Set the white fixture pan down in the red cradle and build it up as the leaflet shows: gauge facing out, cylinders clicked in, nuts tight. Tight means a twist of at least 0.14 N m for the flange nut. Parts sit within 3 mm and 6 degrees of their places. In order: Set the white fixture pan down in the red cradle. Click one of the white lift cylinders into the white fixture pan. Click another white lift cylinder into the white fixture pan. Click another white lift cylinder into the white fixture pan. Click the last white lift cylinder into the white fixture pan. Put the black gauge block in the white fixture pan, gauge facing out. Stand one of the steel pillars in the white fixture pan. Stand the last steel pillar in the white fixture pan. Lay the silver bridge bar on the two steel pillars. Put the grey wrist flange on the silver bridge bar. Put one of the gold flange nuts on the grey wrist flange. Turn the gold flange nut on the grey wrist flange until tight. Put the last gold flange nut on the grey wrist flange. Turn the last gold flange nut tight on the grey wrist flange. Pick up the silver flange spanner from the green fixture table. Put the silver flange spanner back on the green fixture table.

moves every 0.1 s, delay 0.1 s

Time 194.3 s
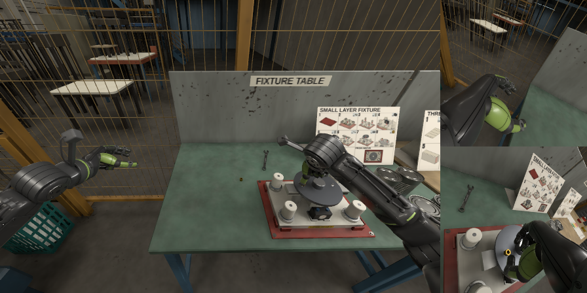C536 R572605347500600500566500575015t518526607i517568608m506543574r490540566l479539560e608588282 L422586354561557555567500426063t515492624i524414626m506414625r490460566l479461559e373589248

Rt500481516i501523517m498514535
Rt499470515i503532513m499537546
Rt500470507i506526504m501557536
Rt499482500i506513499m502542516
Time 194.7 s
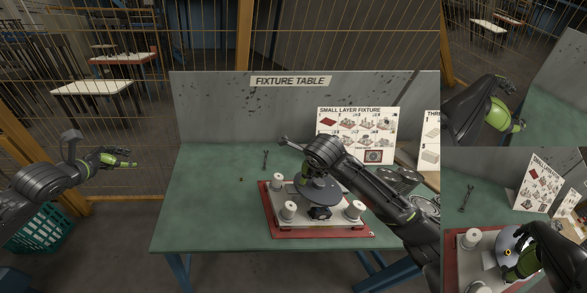C536 R572605347500600500566500575066t517501624i519598626m505567618r490540566l479539560e608588282 L422586354561557555567500426063t515492624i524414626m506414625r490460566l479461559e373589248

Rt498491498i504504499m501527502
Rm500511499
Rm500507499
hold
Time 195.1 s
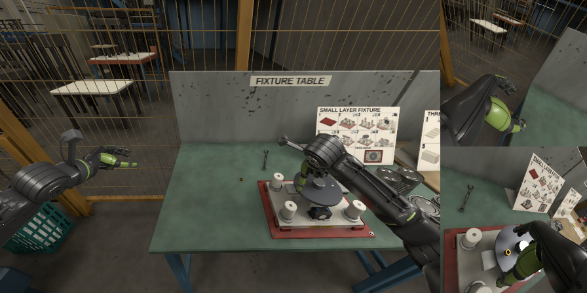C536 R572605347500600500566500575096t516488623i524606624m506605626r490540566l479539560e608588282 L422586354561557555567500426063t515492624i524414626m506414625r490460566l479461559e373589248

hold
hold
R501499499500478500500t500516502i500489501m500489500
R501499498500456500500t500517502i500488501m500488500
R502499497500447500500t500515501i500488500m500488500
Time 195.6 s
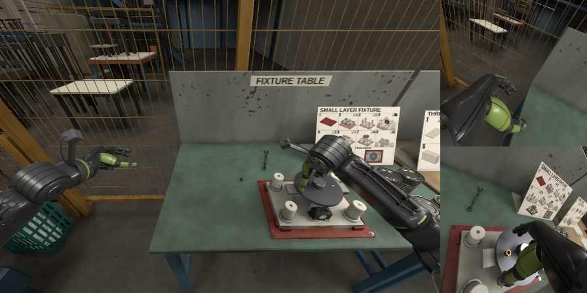C537 R573605347501600499547500588089t515496624i524598626m506600625r490540566l479539560e611587279 L422586353561557555567500426063t515492624i524414626m506414625r490460566l479461559e373589248

R502499497500447500500t500510500i500489500m500488500
R502499498500448501500t499511500i500488500m500488500
R501499499500448501500t500513500i500488500m500488500
R501498500501449501500t500511500i500489500m500488500
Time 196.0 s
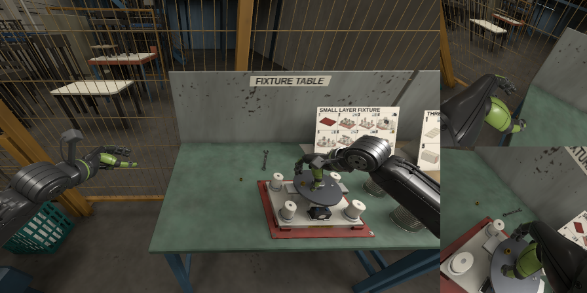C536 R573606347501600499471501596058t515512625i524583626m506585625r490540566l479539560e621581266 L422586354561557555567500426063t515492624i524414626m506414625r490460566l479461559e373590248

R502498500501450501500t500509500i500488500m500488500
R501498500500449501500t500509500i500488500m500488500
R501499499500448500500t500503500i500499500m500495500
R501499499500447500500t500506498i500497499m500497499l500500499
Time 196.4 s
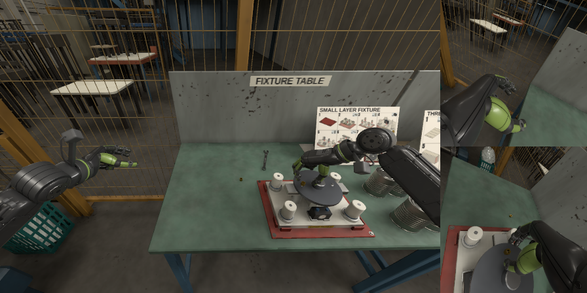C536 R573605347501600500412501548031t515524625i524569626m506570625r490540566l479539560e620581270 L422586354561557555567500426063t515492624i524414626m506414625r490460566l479461559e373590248

R500499500500448500500t500502500i500498500m500498500l500499500
R500503500500465500500t500506498i499494499m500496499r500500499l500500499
R500509499500486500500t501511498i499493499m500494499r500500497l500500498
R501510498t500501500i500499500m500499500r500500501l500500501
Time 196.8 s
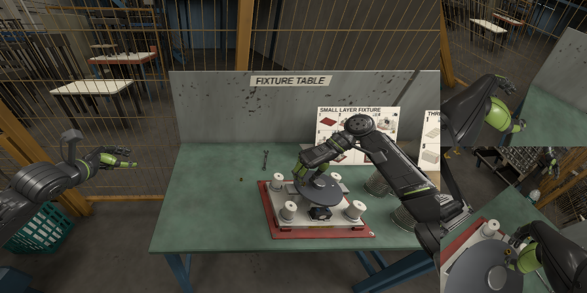C537 R574607347500600500401500489022t515529624i523566625m506566625r490540565l479539559e611580284 L422586353561557555567500426063t515492624i524414626m506414625r490460566l479461559e373589248

R501508498t500503500i500499500m500499500r500501500l501500500
R501505499t500496501i500501501m500501501r500500502l500500501
Rt500504499i500497499m500497499r500500499l500500499
Rt500497501i500501501m500500501r500500501l500500501
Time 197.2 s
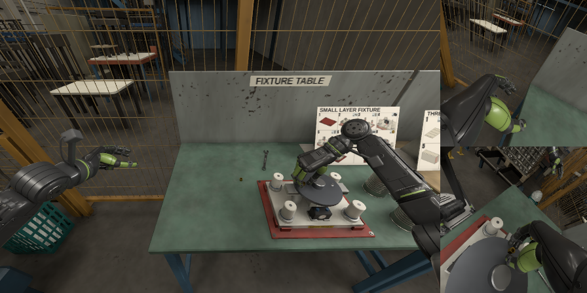C536 R574610347500600500401500488019t515531624i523564625m506565625r490540565l479539559e610582284 L422586353561557555567500426063t515492624i524414626m506414625r490460566l479461559e373589248

hold
Rt500500501i500499501m500498501
Rt500504501i500494500m500495500
Rt500505500i500493499m500494499
Rt500505500i500493500m500494500
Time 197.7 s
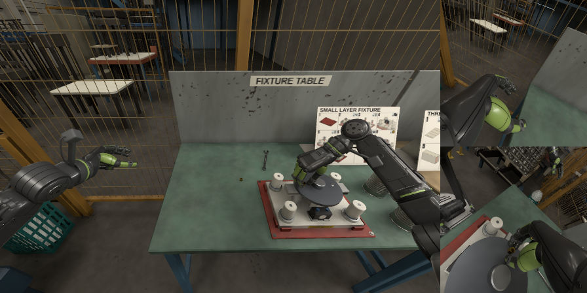C536 R574610347500600500401500488016t515532625i523562626m506562626r490540566l479539560e610582284 L422586353561557555567500426063t515492624i524414626m506414625r490460566l479461559e373589248

R500499499t500506500i500494500m500499500
Ri500500499
Rt500502499i500497499m500497499
Rt500508496i499494498m500493497r500500498l500500498
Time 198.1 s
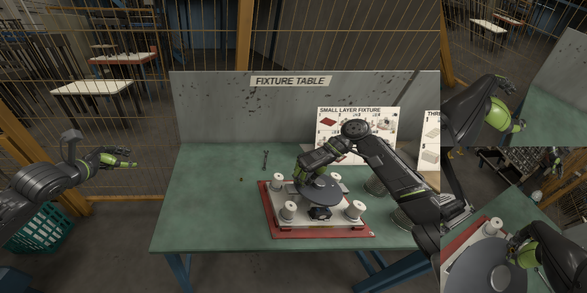C536 R574610347500600500401500488008t516536625i524557626m506560626r490540566l479539560e610582284 L422586353561557555567500426063t515492624i524414626m506414625r490460566l479461559e373589248

Rt501513494i498491497m499490496r500500497l501500497
Rt501515495i498491497m499490496r500500497
R501499499500502500500t501516495m499490496r500500497l501501497
R501499499500519500500t501516494r500500497
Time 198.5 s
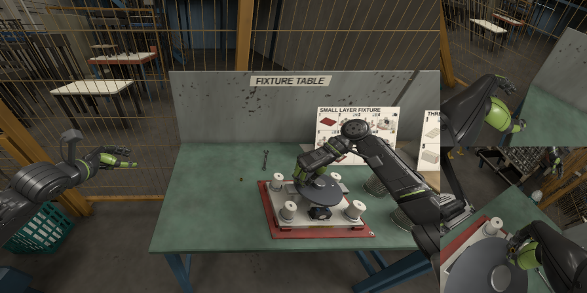C536 R573610347500600500401500488005t516537624i523555625m506558625r490540563l479539557e610582284 L422586354561557555567500426063t515492624i524414626m506414625r490460566l479461559e373589248

R500499499500541499500r500500497l500500498
R500499498501551499500i498492497r500500497l500500498
R500499498501553500500
R500499499501551501500t501514495r500501497l500501498
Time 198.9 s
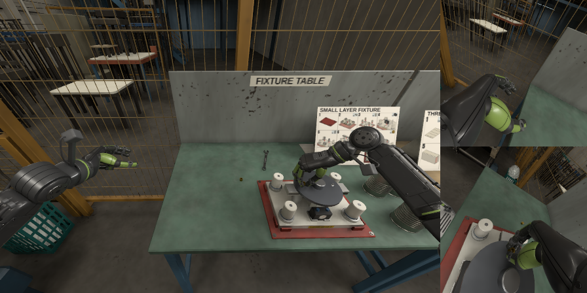C536 R573610347501600500407501538004t516538624i524555626m506559626r490540560l479540554e617583273 L422586353561557555567500426063t515492624i524414626m506414625r490460566l479461559e373589248

R500499499501549501500
R500499499501549500500
R500499500501549500500r499501499l500501498
R499499500501551500500
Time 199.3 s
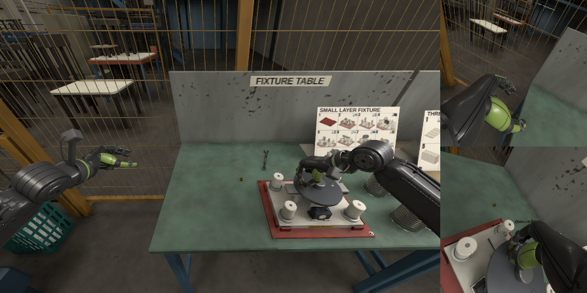C536 R573610347501600500458501591003t515538624i524555626m505558626r490541557l479541552e623582264 L422586354561557555567500426063t515492624i524414626m506414625r490460566l479461559e373590248

R499499500501553500500
R500498501500555501500t501510497i499495498m500495498
R500498501500555501500t500502499i500499499m500499499l500500501
R500498500500541500500t500499500i500502500m500502500e474507531
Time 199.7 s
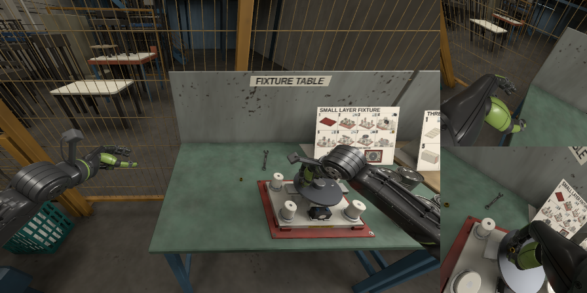C536 R572610347500600500536500593004t515538624i524555625m505557625r490542557l478541551e615588273 L422586354561557555567500426063t515492624i524414626m506414625r490460566l479461559e373590248

R501499499500500499500t501497500i500504500m500504500
R501499499499462499500t501494500i500509500m500506500r500499501e527484474
R502499497499447500500t501493500i500509501m501507500r500500502l500500501
R502499497500445500500i500506500m501504500r500499506l501497503
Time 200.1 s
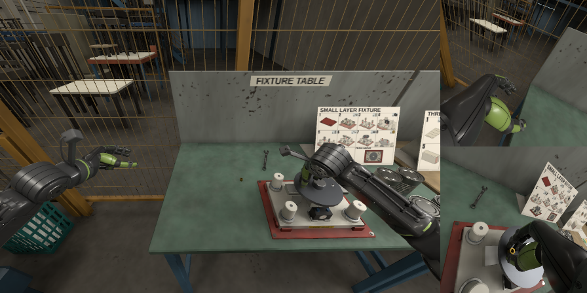C537 R573610347501600500542500591012t515533624i524559625m505561625r490541557l478541552e615587274 L422586353561557555567500426063t515492624i524414626m506414625r490460566l479461559e373589248

R501499498500448500500t500498500m501501500l501499503
R500499499500451501500t500506500i500494500m500495500r500499507l501498507e513482485
R501499500500452501500t500506500i500496500
R502498500500452501500i500495500m500494500
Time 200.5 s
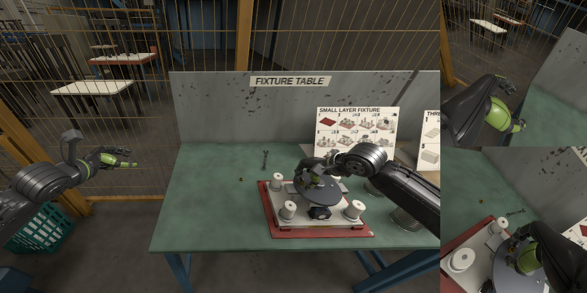C536 R573610347501600499466501594019t515530624i524564625m506564626r490540564l479539556e623579264 L422586354561557555567500426063t515492624i524414626m506414625r490460566l479461559e373590248

R501498500500450501500t500504500i500494500m500494500
R500498499500449501500t500504500m500499499
R500499499500448501500t500504500i499500499
R501499499500446500500t500502499i499496499m500496499
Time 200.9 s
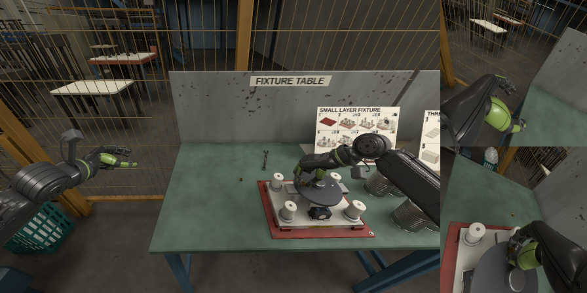C536 R573610347501600500411501545008t515536624i525558626m506559626r490540566l479539560e620580270 L422586354561557555567500426063t515492624i524414626m506414625r490460566l479461559e373590248

R500499499500470500500t500508497i498494498m500492498r500500498l500501498
R499499499500514500500t501513495i498490497m500489496r500500497l501500497
R501499498500544499500t501512496i499493498m500494497l501501497
R501499497501553500500t501513496m500494498r500500497l501501497
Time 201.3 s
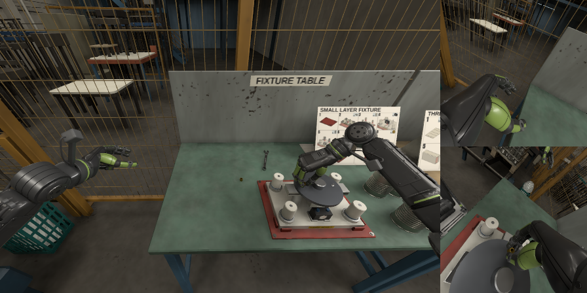C537 R573610347500600500401500512005t515536624i524556625m506557625r490540565l479539558e615580277 L422586353561557555567500426063t515492624i524414626m506414625r490460566l479461559e373589247

R500499498501552500500t501514495i498493498m499492497r500500497
R499499499501549500500t502515494i498492497m499490496r500500497l500500498
R499499499501547501500r500500497l500500498
R499499499501547501500t502515495i498491497l500500498
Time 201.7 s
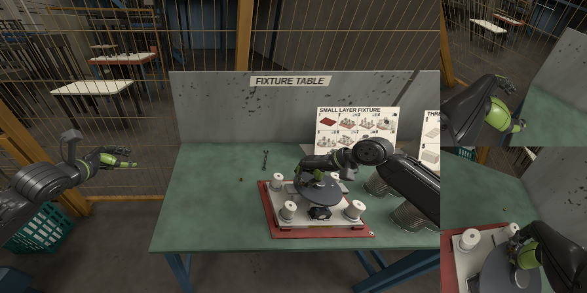C536 R573610347501600500437501578004t515538624i524556626m506557626r490540561l479540555e623578265 L422586354561557555567500426063t515492624i524414626m506414625r490460566l479461559e373589248

R499498500500547500500r500501497l500501498
R499498500500550500500
R499499500501553500500
R499498500501539500500t502516494r500501498l500501498
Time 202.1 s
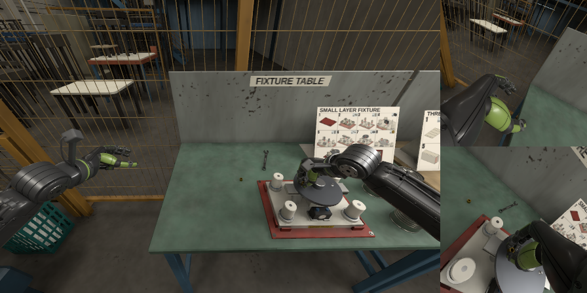C536 R573610347500600500505500600003t515538624i525555626m506556626r490541558l478541552e621581267 L422586354561557555567500426063t515492624i524414626m506414625r490460566l479461559e373590248

R500498500500517500500
hold
Rr500502499
R500498500500500500500t502515494i498493497m500493496r500501500
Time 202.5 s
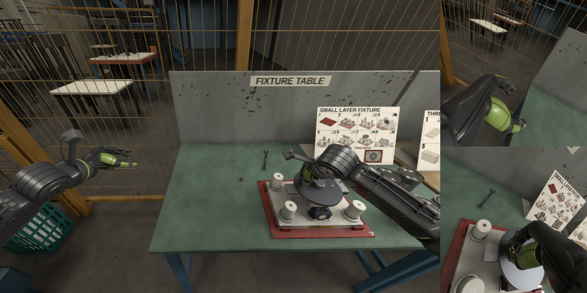C536 R572610347500600500539500592003t515538624i524555626m506556625r490542556l478542551e616585273 L422586354561557555567500426063t515492624i524414626m506414625r490460566l479461559e373590248

R500499500500516500500t501507498i499497499m500497499
R500499500500537500500t500499500i500501500m500501500r500499500
R500498500500519500500t500498500i500503500m500503500r500499500e491498515
R500499499500477500500t500496500i500505500m500505500
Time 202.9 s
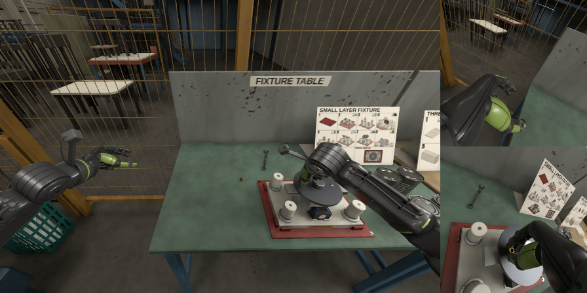C536 R572610347500600500562500578005t515536624i525555626m506557626r490542556l478542551e611587279 L422586354561557555567500426063t515492624i524414626m506414625r490460566l479461559e373590248

R501499497500452500500t501493500i500510500m500508500r500498502l500500502
R502499496499445500500t501492500i500508500m500507500r500499506l500499503
R502499497500446500500t500496500m501503500r500499505l501498506
R501499499500450501500i499501500l500499504
